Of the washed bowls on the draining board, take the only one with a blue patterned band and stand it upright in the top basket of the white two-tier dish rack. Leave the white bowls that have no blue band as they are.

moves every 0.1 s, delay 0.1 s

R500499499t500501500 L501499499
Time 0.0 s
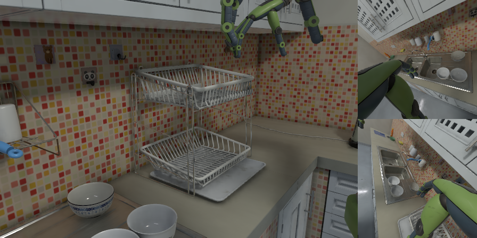C515 R559508459500600500400500490118t515472641i523610644m506610644e674472443 L537499363500600500600500509118t515527641i523390644m506390644e619454287

R496503499t500506502i500494500m500494500
R488509498500501501500t500511502i500488500m500488500 L501500499
R476517497500502502500t500511504i500488500m500488500
R464526496500503503500t500512501i500488500m500488500
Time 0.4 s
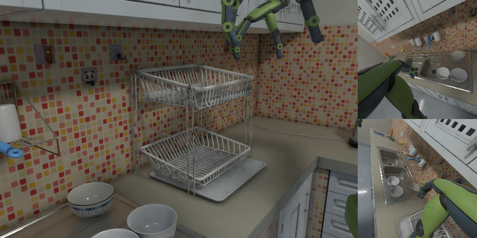C515 R555510459499600500400499492102t515482644i523599644m506600644e672471444 L537499363500600500600500509118t515527641i523390644m506390644e619454287

R456532496500503504500t500510500i500488500m500488500
R451536496500503505500t500505498i500488500m500488500
R450537496500504506500t500504499i500488500m500488500
R450539496500504506500t500506501i500488500m500488500
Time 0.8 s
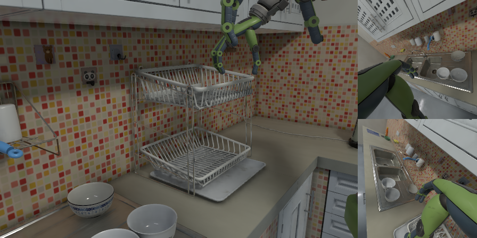C515 R538523458495600500400495496080t515490646i523584644m506585644e660466445 L537499363500600500600500509118t515527641i523390644m506390644e619454287

R450539496500504506500t500508499i500488500m500488500
R451539496500504507500t500508499i500488500m500488500
R451539496500505508500t500506500i500495500m500495500
R451540497500505508500t500510501i500495500m500495500
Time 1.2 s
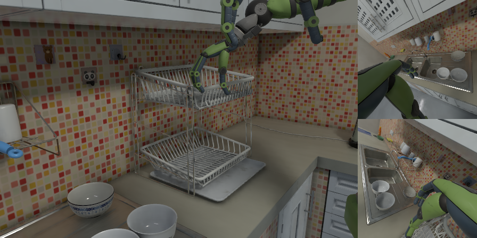C515 R520537457487599500401487501057t515499645i523570644m506571644e644461446 L537499363500600500600500509118t515527641i523390644m506390644e619454287

R451540497500505508500t500512502m500497500
R451540497501504509500t500512501
R452540496501504509500t500508502i499493499m500496499
R453541496501504510500t500501500i500499500m500499500
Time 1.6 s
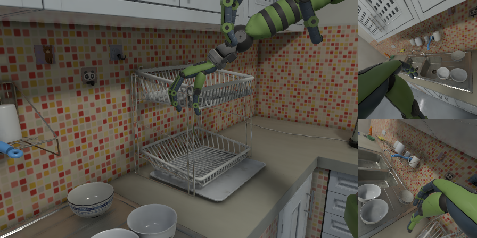C515 R502551457478598501403478506039t515513647i523566644m506567644e623460447 L537499363500600500600500509118t515527641i523390644m506390644e619454287

R453541496501505511500t500503500i500499500
R454542498501504511500t500501499i501504500m500502500
R454543498501504512500m500501500
R455544497502504512500i500502500
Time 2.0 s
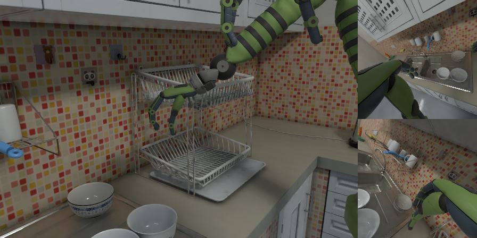C515 R484566456467594503406467511038t515515646i523567643m506568643e601463446 L537499363500600500600500509118t515527641i523390644m506390644e619454287

R456544496502504513500
R457545496502504513500
R457546497502504513500t499499500
R458547497502504512500
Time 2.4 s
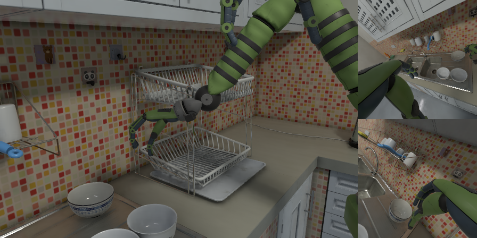C515 R468583456454588507413453514038t515515646i523568644m506568644e577473444 L537499363500600500600500509118t515527641i523390644m506390644e619454287

R459548497502503512500
R461549498502503511500
R466547499502503510500
R472542499502502507500
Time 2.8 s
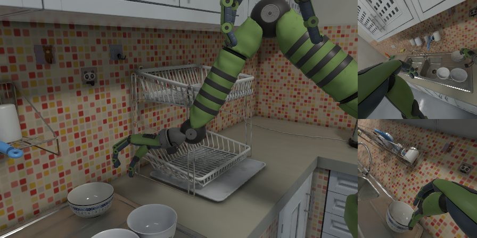C515 R453600455443582511420442516039t515514646i523568644m506568644e556489442 L537499363500600500600500509118t515527641i523390644m506390644e619454287

R479534500501501505500
R486526500501501503500
R492516500
R497507499
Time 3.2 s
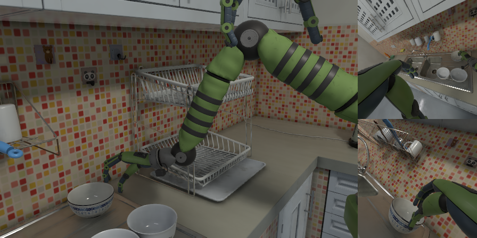C515 R446610456440579513423439516039t515514646i523568644m506568644e547500441 L537499363500600500600500509118t515527641i523390644m506390644e619454287

hold
R501499499
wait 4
R502497499
hold
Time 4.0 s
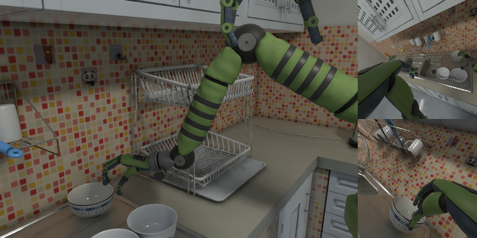C515 R446611456440579513423438516039t515514646i523568644m506568644e546501441 L537499363500600500600500509118t515527641i523390644m506390644e619454287

hold
hold
R501500499
R499508499t500502500i500499500
R497517499t500509501i500495499m500497499
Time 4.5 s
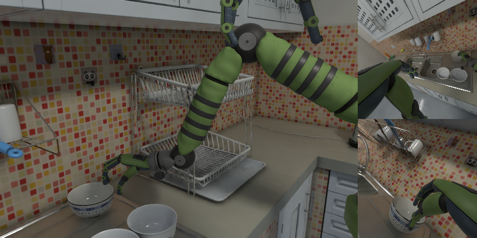C515 R446611456440579513423438516039t515514646i523568644m506568644e546501441 L537499363500600500600500509118t515527641i523390644m506390644e619454287

R496524499t500505500i500496500m500495500
R496525499t500504500i500496500
R497522499t500503500i500497501m500496501
R497517499t500503500i500496500m500495500
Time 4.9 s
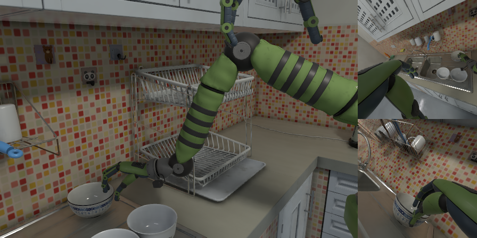C515 R444619456440579513423439516028t515520647i523563643m506563644e542509441 L537499363500600500600500509118t515527641i523390644m506390644e619454287

R499510499t500502500i500499500m500499500
Rt501510500i499494498m500497499
Rt500502500i500498500m500499500
Rt500508500i499494499m500496499
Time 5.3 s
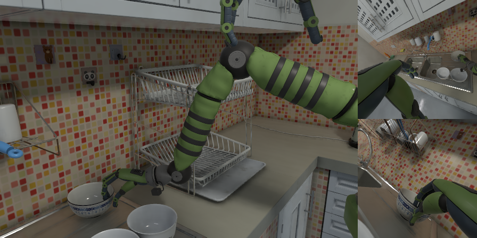C515 R443623456440579513423438516017t515527647i523558643m506560643e541511441 L537499363500600500600500509118t515527641i523390644m506390644e619454287

Rt500501499i501499501m500496500
Rt500503499i501497500m500496500
Rt500503499i501497501m500496501
Rt500505499i500496500m500496500
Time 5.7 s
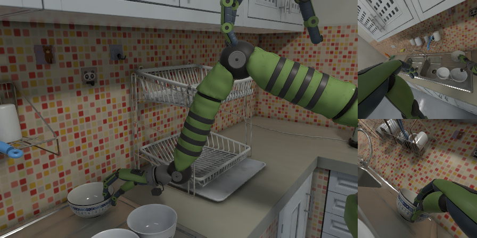C515 R443623456440579513423438516010t515530646i523555643m506555643e541511441 L537499363500600500600500509118t515527641i523390644m506390644e619454287

Rt500505499i500496500m500495500
Rt500505499i499500500m500498500
Rt500510499i498493497m500497498
Rt501522497i497487494m500493496
Rt502530495i497482491m500490494
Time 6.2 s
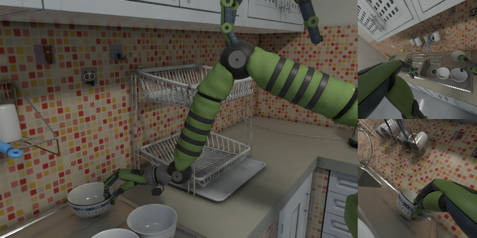C515 R444623456440579513423438516002t515536646i523553644m506553644e541511441 L537499363500600500600500509118t515527641i523390644m506390644e619454287

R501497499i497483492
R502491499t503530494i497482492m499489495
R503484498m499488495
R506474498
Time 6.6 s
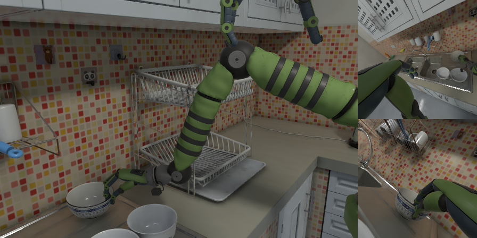C515 R444622456440579513423439517000t514537645i523551643m506553644e541510441 L537499363500600500600500509118t515527641i523390644m506390644e619454287

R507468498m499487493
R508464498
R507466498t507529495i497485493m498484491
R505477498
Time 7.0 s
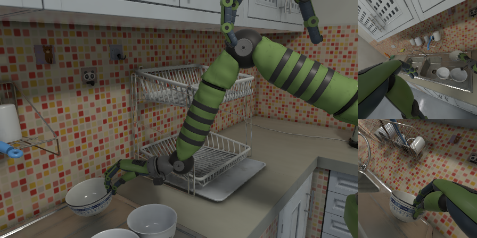C515 R446612455440579513423439516000t512538645i523549643m507555646e547500441 L537499363500600500600500509118t515527641i523390644m506390644e619454287

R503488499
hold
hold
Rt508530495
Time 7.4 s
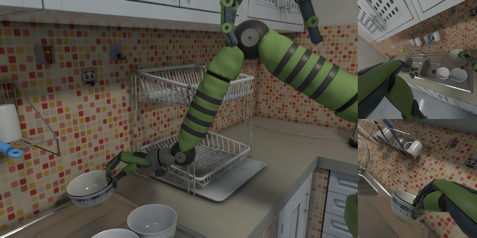C515 R447608455440579513422439516000t513537645i524550644m505554645e548498441 L537499363500600500600500509118t515527641i523390644m506390644e619454287

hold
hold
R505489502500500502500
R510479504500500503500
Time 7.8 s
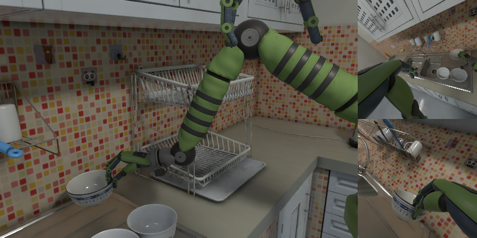C515 R447608455440579513423439516000t514537646i524550644m505553645e548498441 L537499363500600500600500509118t515527641i523390644m506390644e619454287

R517464509500500504500
R523453511
R527444513501499503500
R530440513501499503500
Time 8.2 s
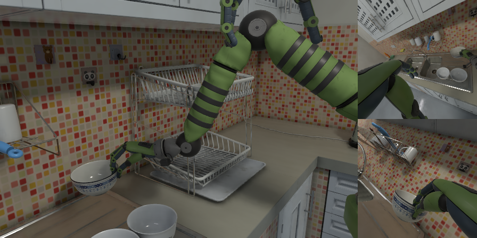C515 R452596459438577513424437517000t514537646i524550644m505553645e559487444 L537499363500600500600500509118t515527641i523390644m506390644e619454287

R532439513501499503500
R532439513
R533439512500500502500t508531494m500485491
R534439511
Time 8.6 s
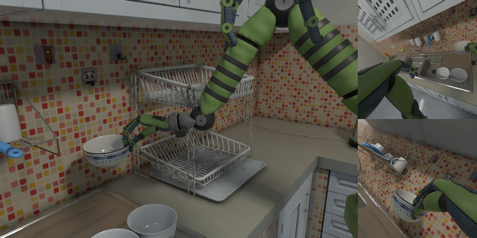C515 R463575463436576513426435515000t514537646i524550644m505553645e578473446 L537499363500600500600500509118t515527641i523390644m506390644e619454287

R535440511
R536440511
R537441511
R538441511
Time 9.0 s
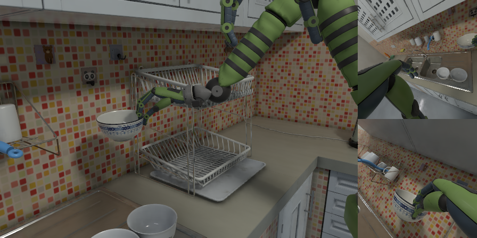C515 R475554468436575513426434515000t515537646i524550644m507553645e601463447 L537499363500600500600500509118t515527641i523390644m506390644e619454287

R538442511500501501500
R539443512500502501500
R541445513500503501500
R542446515500503501500t508531494i495484492m499484490
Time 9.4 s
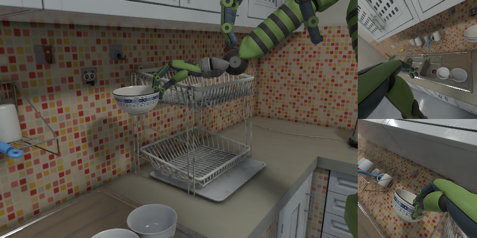C515 R488534472436575514427434517000t515537646i524550644m507553645e626459446 L537499363500600500600500509118t515527641i523390644m506390644e619454287

R544448518500505500500
R546451522500506500500
R547457527500508501500
R548464532500510501500
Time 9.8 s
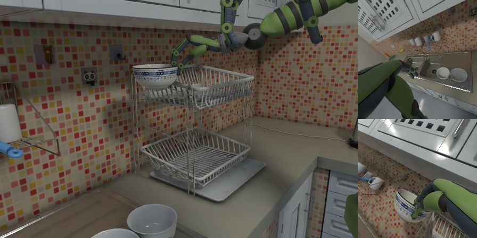C515 R504517479437575518428434521000t515537646i522551644m507552644e647460442 L537499363500600500600500509118t515527641i523390644m506390644e619454287

R547475538500512501500
R545485544500514500500
R540497549500516500500
R533506553500517500500
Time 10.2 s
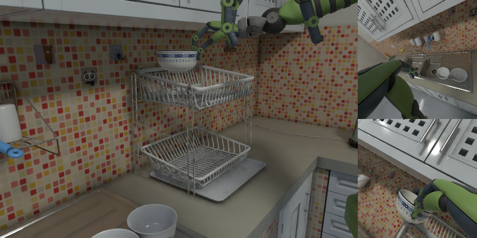C515 R520509494440575527432434532000t516537646i522551644m507551644e656460434 L537499363500600500600500509118t515527641i523390644m506390644e619454287

R525515556501517501500
R517521557501517501500
R509526555501515501500
R502528551501514500500
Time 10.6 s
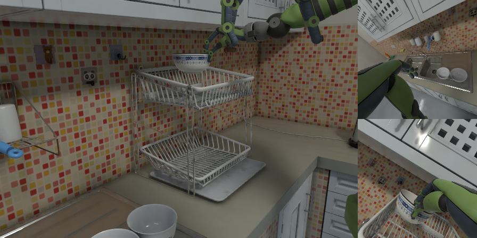C515 R529515515447575538440434546000t516537646i522551644m507551644e648458434 L537499363500600500600500509118t515527641i523390644m506390644e619454287

R497530544501511500500
R495531538501509500500
R494530530501507501500
R494529523501506501500 L501499498
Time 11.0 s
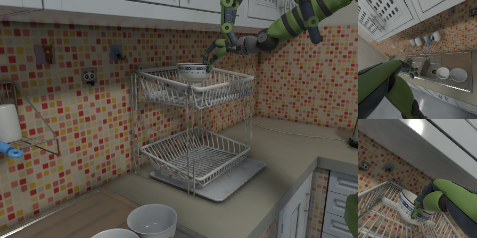C515 R528526531452576544446435553000t516537646i522551644m507550644e634458441 L537499363500600500600500509118t515527641i523390644m506390644e619454287

R495527516
R496524511501503501500
R497519506
R499515503
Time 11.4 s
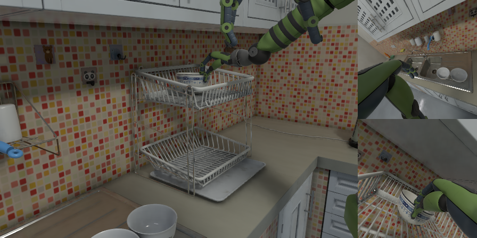C515 R526536538454576547449435556000t516537646i522551644m507550644e625459446 L537499363500600500600500509118t515527641i523390644m506390644e619454287

R500510501t505531494m498488492
R501506500501500500500
R501503499
hold
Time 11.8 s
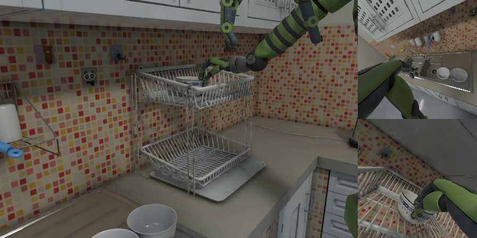C515 R526540538455575547449434556000t516537646i522551644m505550643e623460447 L537499363500600500600500509118t515527641i523390644m506390644e619454287

hold
hold
R501499499500500500500t504523497i499487494m501492495
Rt501508499i500495498m500497498
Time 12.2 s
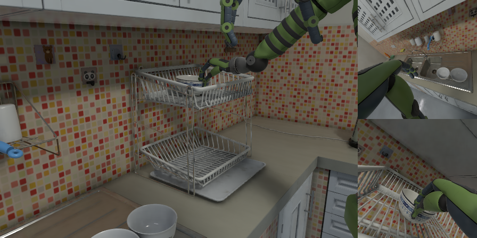C515 R526541538455575547449434555000t516537646i522551644m505550643e622460447 L537499363500600500600500509118t515527641i523390644m506390644e619454287

Rt500499500i500501500m499500500
Rt500499500i499501500m499501500
Rt500498501i499502500m500501500
Rt500498500i499502499m500502499
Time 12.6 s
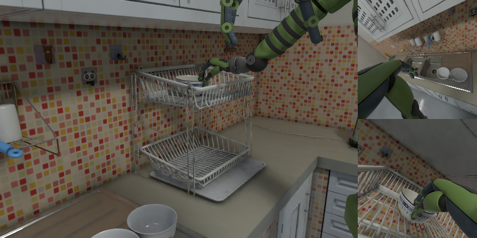C515 R526541539455576547449435556003t515535646i522554645m504553644e622460447 L537499363500600500600500509118t515527641i523390644m506390644e619454287

Rt500492501i500505499m500505499
Rt500490500i501507499m501508499
Ri501507499m501508500
Ri501502500m501503501
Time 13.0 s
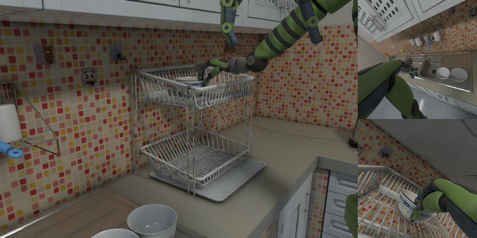C515 R526541538455576547449435556018t515527646i522560644m505559643e622460448 L537499363500600500600500509118t515527641i523390644m506390644e619454287

R501497499t500495500i501501500m501501501
R503491497i501499500m501499500
R506483495501500499500t500495500i500501500m500501500
R511472490t500495500i500502500m500502500
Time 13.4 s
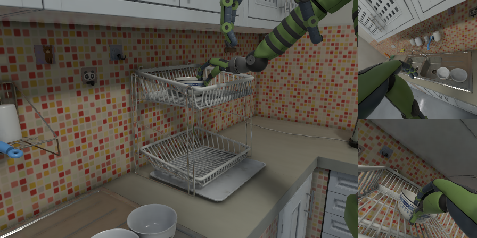C515 R526540538455576547449435555024t515523647i523561643m506561644e624460446 L536499363500600500600500509118t515527641i523390644m506390644e619454287

R517464486501499500500
R526458479t500495500i500504500m500504500
R535456474i500502500m500502500
R542459468501499501500t500494500i500505500m500505500
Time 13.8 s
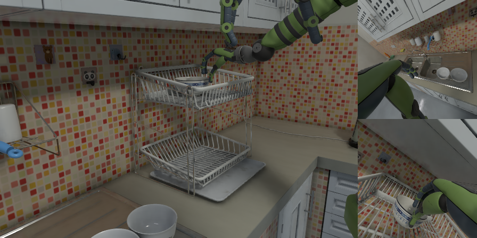C515 R532528533455575548448434554032t515517647i523565644m506565644e639457438 L537499363500600500600500509118t515527641i523390644m506390644e619454287

R546464465t500497500i500502500m500502500
R546472464500499500500t500494499i500506500m500506500
R543479466t500498500i500503500m500503500
R537486470t500494499i500506500m500506500
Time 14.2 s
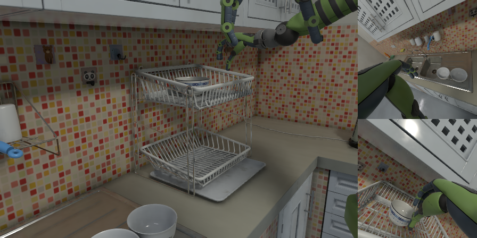C515 R548515521454574548448433553042t515512646i523570644m506570644e657458421 L537499363500600500600500509118t515527641i523390644m506390644e619454287

R529491475
R518495484
Rt500498500
hold
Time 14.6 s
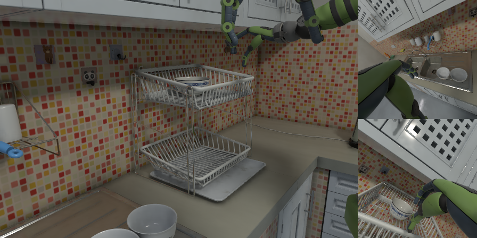C515 R557512513454575548448433553051t515509646i523574644m506574644e665460413 L537499363500600500600500509118t515527641i523390644m506390644e619454287

hold
hold
hold
hold
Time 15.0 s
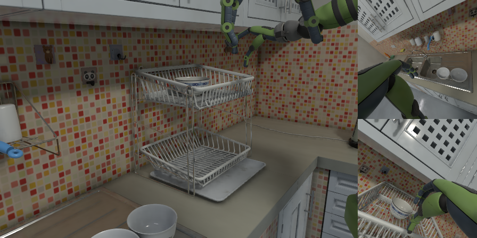C515 R557513513454575548448434554052t515507646i523574644m506574644e665460413 L537499363500600500600500509118t515527641i523390644m506390644e619454287

hold
hold
hold
hold
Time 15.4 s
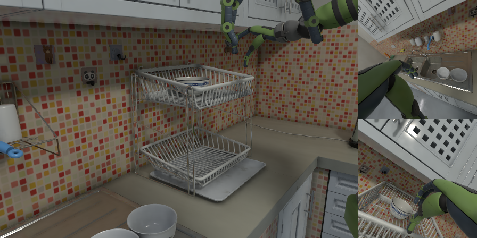C515 R557513513454575548448434554052t515507646i523574644m506574644e665460413 L537499363500600500600500509118t515527641i523390644m506390644e619454287

hold
hold
hold
hold
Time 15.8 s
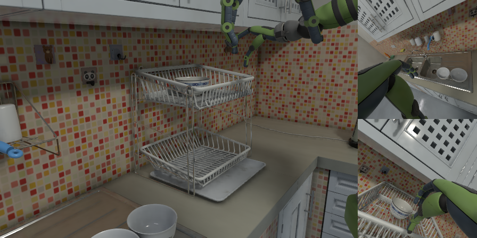C515 R557513513454575548448434554052t515507646i523574644m506574644e665460413 L537499363500600500600500509118t515527641i523390644m506390644e619454287

done
